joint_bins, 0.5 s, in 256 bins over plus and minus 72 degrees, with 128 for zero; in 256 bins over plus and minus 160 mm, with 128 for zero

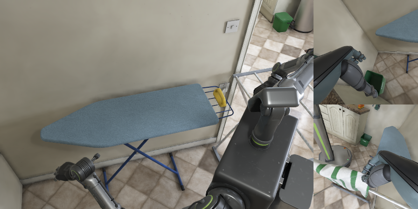R joints -58 86 81 151 -58 -109, 94 -721 998, -25 12 -96, 68 73 -9, 0, tips 18 49 146, 25 67 148, 4 65 148, -15 67 144, -33 65 130. L joints 33 14 97 10 -92 11, 728 264 1072, 0 0 -100, -100 0 0, 114, tips 18 10 148, 25 -121 149, 5 -122 149, -15 -122 145, -34 -121 123. Torso joints 919. Camera 76 652 2313, 33 -59 -74, -87 -50 1

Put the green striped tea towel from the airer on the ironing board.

132 141 137 138 106 148 0 128 130 128 128 127 128 128 128 128 128 127 128 128 127 127 128 128 129 129 128 128 167 128 114 128 128 142 128 128 142 128 128 142 128 128 138 132 128
